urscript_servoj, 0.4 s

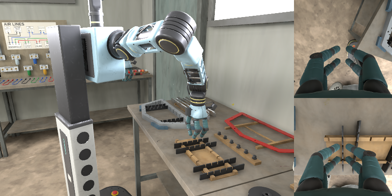R joints 40 106 -80 127 -105 52 -43, 268 -424 57, 0 0 -100, -34 -94 0, 12, tips 19 -14 131, 19 14 131, -19 14 131, -19 -15 131. L joints 73 78 -80 119 -96 86 -49, 402 321 164, 0 0 -100, 0 -100 0, 13, tips 19 14 131, 19 -14 131, -19 -14 131, -19 14 131. Torso joints 741. Base. Camera -394 -935 467, 59 75 -29, 78 -62 -2
servoj([0.7033, 1.8473, -1.3901, 2.2137, -1.8244, 0.9127, -0.7458]) # right
rq_move(227) # right
set_thumb([0.019, -0.014, 0.131]) # right
set_index([0.019, 0.014, 0.131]) # right
set_middle([-0.019, 0.014, 0.131]) # right
set_ring([-0.019, -0.015, 0.131]) # right
servoj([1.2799, 1.3591, -1.3998, 2.0723, -1.6778, 1.4980, -0.8564]) # left
rq_move(226) # left
set_thumb([0.019, 0.014, 0.131]) # left
set_index([0.019, -0.014, 0.131]) # left
set_middle([-0.019, -0.014, 0.131]) # left
set_ring([-0.019, 0.014, 0.131]) # left
set_torso([0.741])
set_base([0.000, 0.000, 0.0000])

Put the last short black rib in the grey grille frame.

servoj([0.6540, 1.7953, -1.4461, 2.1923, -1.9281, 0.8407, -0.6734]) # right
rq_move(226) # right
set_thumb([0.019, -0.015, 0.131]) # right
set_ring([-0.019, -0.014, 0.132]) # right
rq_move(227) # left
set_base([0.000, 0.000, -0.0002])
